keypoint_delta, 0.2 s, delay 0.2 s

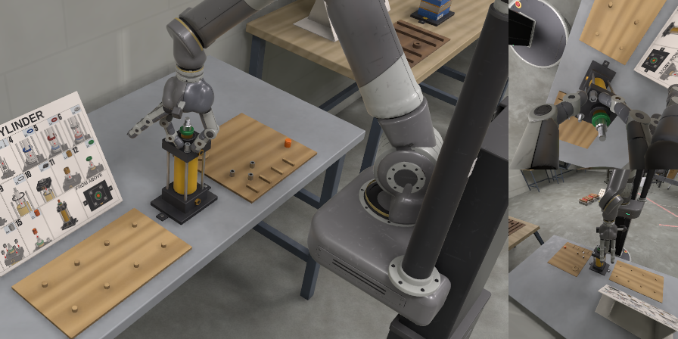R -72 882 1212, 1 100 0, -97 1 25, 19, tips 0 -22 176, 30 124 157, 0 20 178, -30 119 162. Base. Camera 1101, 6 62 79, 100 -10 0

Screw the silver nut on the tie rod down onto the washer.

R500499498487501530512501475t500505500i500501499m500496500r500506495
